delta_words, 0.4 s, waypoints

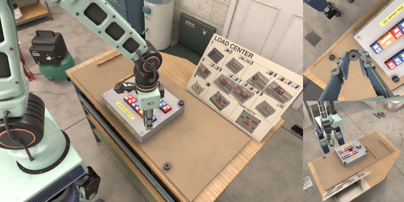R -19 600 427, 0 100 0, -24 0 97, 23. Base. Camera 774, -1 75 66, 100 1 0

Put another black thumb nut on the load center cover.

R left 20 down 4 away 13 ccw 19 close 10
